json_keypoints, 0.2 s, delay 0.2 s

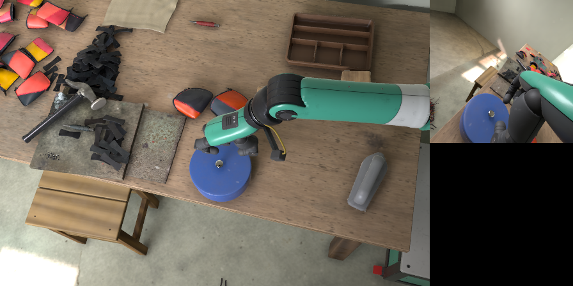R 789 153 159, 0 0 -100, 99 16 0, 26, tips 24 26 133, 25 90 135, 8 55 93. Camera 619 507 1105, 20 -36 -91, -96 -26 -11
{"arm": {"points": [789.3, 153.0, 278.8, 766.8, 149.3, 158.8, 812.0, 156.8, 158.8], "thumb": [24.2, 26.2, 133.2], "index": [24.7, 90.2, 135.3], "middle": [8.5, 54.5, 93.0]}}

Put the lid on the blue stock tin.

{"done": true}
